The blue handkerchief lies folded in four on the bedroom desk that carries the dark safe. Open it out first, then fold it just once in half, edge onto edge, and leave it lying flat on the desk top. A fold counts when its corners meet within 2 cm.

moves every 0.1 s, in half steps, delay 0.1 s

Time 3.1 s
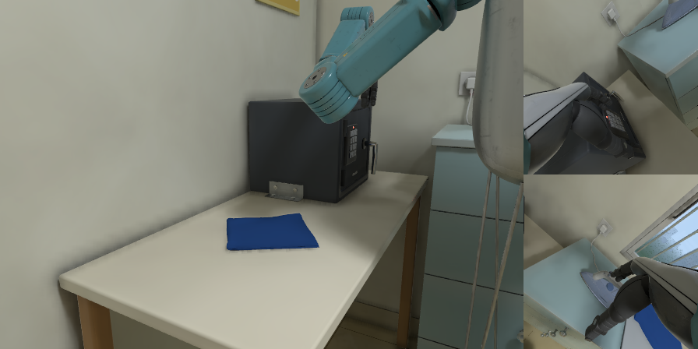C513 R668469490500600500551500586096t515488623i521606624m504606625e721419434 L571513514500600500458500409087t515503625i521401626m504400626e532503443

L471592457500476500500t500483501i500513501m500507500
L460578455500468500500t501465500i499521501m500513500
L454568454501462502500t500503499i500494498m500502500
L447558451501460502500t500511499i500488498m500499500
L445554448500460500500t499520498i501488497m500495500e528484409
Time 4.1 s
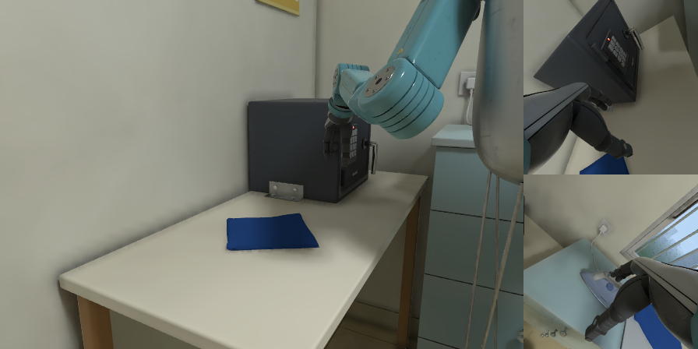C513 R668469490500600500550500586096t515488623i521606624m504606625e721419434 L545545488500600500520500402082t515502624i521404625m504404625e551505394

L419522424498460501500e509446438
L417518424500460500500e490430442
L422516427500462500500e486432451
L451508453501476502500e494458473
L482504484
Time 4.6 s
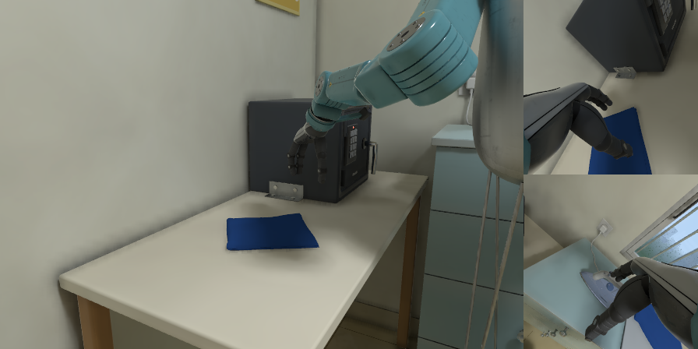C513 R668469489500600500550500586096t515488623i521606624m504606625e721419434 L525550469500600500551500414082t515502624i521404625m504404625e553492379

hold
L500500500
hold
L486514497e483490504
L459540494497502499500
L437558489
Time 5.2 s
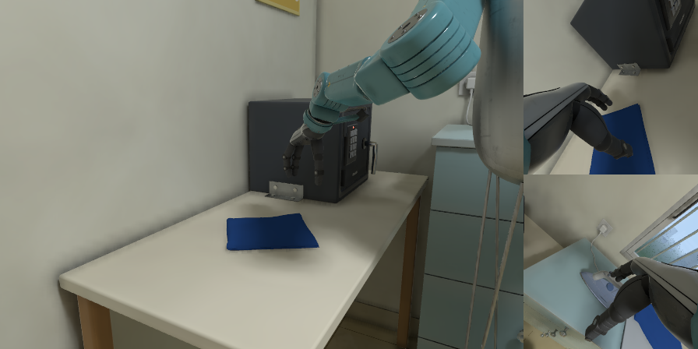C513 R668469490500600500550500586096t515488623i521606624m504606625e721419434 L523551468500600501553501415082t515502624i521404625m504404625e552489378

L429564488500504500500
L431564487
L431564487500502500500
L439562488498502501500
L456556491498502501500
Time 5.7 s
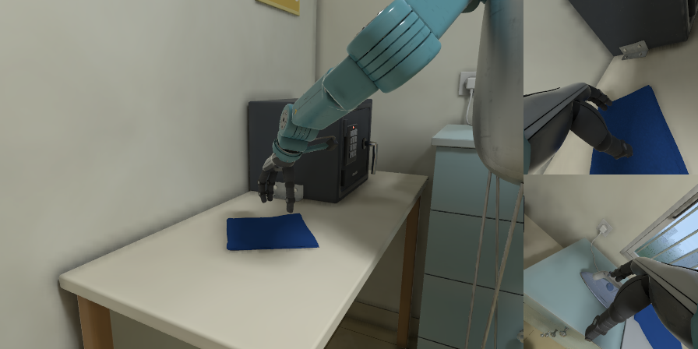C513 R668469490500600500550500586096t515488623i521606624m504606625e721419434 L506567466500600500550500414082t515502624i521404625m504404625e542487384

L475550495
L491544497
L499532498
L500516500
hold
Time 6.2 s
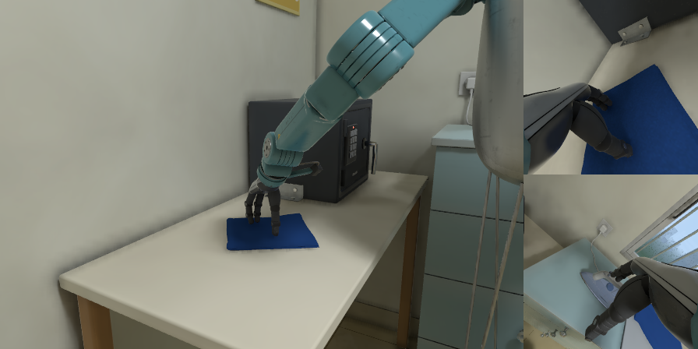C513 R668469490500600500550500586096t515488623i521606624m504606625e721419434 L500580464500600499550499413082t515502624i521404625m504404625e537490391

hold
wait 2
L500502500
L500504500
L500506500
L500506500
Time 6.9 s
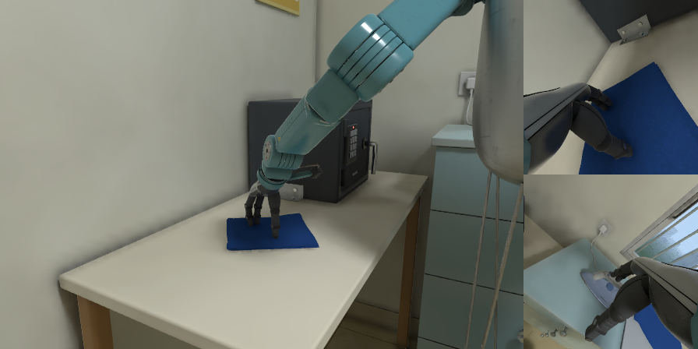C513 R668469490500600500550500586096t515488623i521606624m504606625e721419434 L500581464500600499550499413082t515502624i521404625m504404625e538490391

hold
Lm500499500
L500504500
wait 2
L502504499
hold
Lm500499501
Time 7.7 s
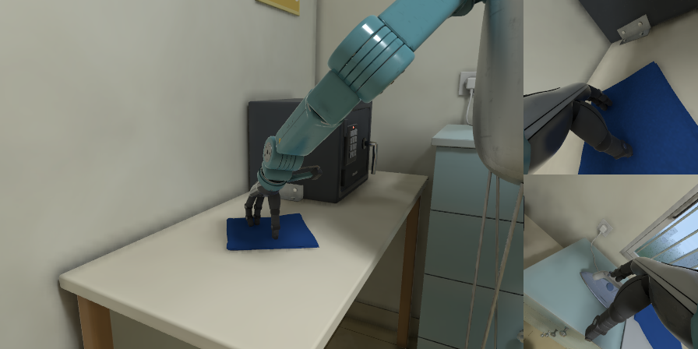C513 R668469490500600500550500586096t515488623i521606624m504606625e721419434 L500581464499600500550500413082t515502624i521404625m504404625e538491391

Lm500499501
L500504500
hold
Le480482509
Le467470515
Lm500498500e462464519
Le466468518
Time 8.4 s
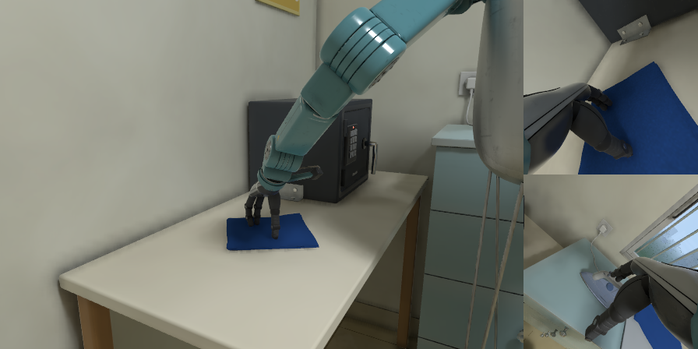C513 R668469489500600500551500586096t515488623i521606624m504606625e721419434 L500581464499600500550500413082t515502624i521404625m504405625e535488392

Le471472517
Le475474517
Le476476519
L503504501499498498500e483482514
L521504505499486498500e507508496
